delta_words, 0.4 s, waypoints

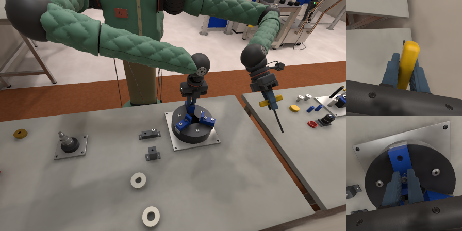R 116 533 529, 1 100 0, 98 0 22, 12. L 411 417 421, 42 60 -68, -20 -67 -71, 17. Camera 648, 5 76 65, 100 -6 0

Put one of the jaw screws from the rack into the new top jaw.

R right 1 down 1 tipaway 0 open 14 L right 0 tipaway 0 close 17
